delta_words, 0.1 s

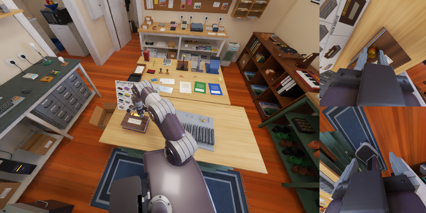R 382 615 -432, 1 100 -1, -41 0 -91, 94. L -171 826 518, 0 100 1, 35 0 -94, 33. Base. Head 80 53. Camera 922, 0 80 60, 100 0 0

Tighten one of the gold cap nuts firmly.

R tipaway 0 L left 1 up 1 ccw 28 B500500500
